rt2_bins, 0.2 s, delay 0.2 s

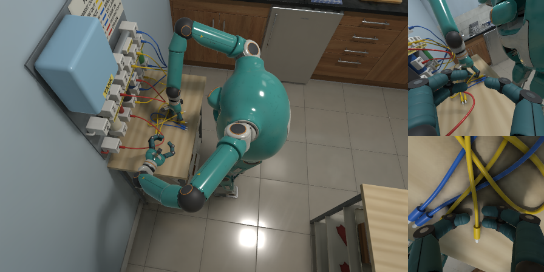R 377 -43 852, 3 -2 -100, 65 -76 3, 18, tips 0 -18 129, 12 17 131, -12 17 131. L 356 211 1040, -20 -96 -21, -87 27 -41, 26, tips 0 22 129, 12 -21 130, -12 -21 130. Base. Camera 94 749 2109, 7 -48 -88, -99 -15 0

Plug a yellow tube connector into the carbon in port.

0 128 128 128 128 128 128 236 128 132 128 128 124 128 128 124 128 128 128 128 128 128 128 202 128 128 128 128 128 128 128 128 128 128 128 128
